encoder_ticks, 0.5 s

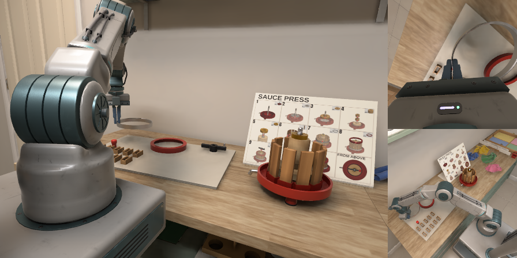R joints -25 54 19 67 -17 62 3, 589 375 113, 0 0 -100, 67 -74 0, 3. Torso joints 581. Base. Camera -193 -337 344, 89 38 -24, 41 -91 4
1762,2657,2266,2811,1852,2752,2079,3,581,0,0,2048

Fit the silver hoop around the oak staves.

1861,2505,2247,2985,1902,2727,2122,0,581,0,0,2048
